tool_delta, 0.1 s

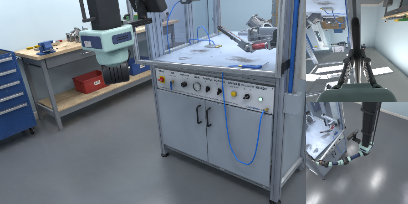R -209 278 2011, 59 9 81, -81 0 59, 15. Base. Camera 1437, -5 38 92, 99 12 0

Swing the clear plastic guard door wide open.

R499499502501500500486 B463500497
